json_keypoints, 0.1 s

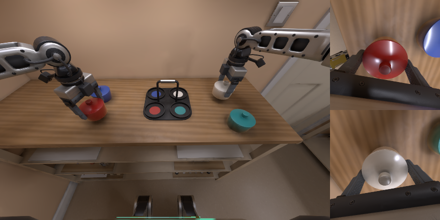R 552 -283 950, 0 0 -100, -100 0 0, 91. L 423 290 954, 0 0 -100, 96 -28 0, 91. Base. Head 0 48. Camera 119 0 1274, 67 0 -74, 0 -100 0
{"right": {"points": [551.7, -283.2, 1070.2, 608.0, -283.0, 950.5, 496.6, -282.8, 950.0]}, "left": {"points": [422.8, 290.4, 1073.9, 476.6, 274.7, 954.1, 369.5, 305.6, 953.8]}, "base": [0.0, 0.0, 0.000], "head": [-0.002, 0.840]}

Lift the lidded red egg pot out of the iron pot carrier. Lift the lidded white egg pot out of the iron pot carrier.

{"right": {"points": [548.9, -303.5, 1055.8, 600.3, -309.1, 936.1, 498.6, -297.6, 935.6]}, "left": {"points": [418.7, 312.7, 1058.0, 469.2, 302.8, 938.1, 368.8, 322.8, 937.9]}, "head": [-0.003, 0.839]}
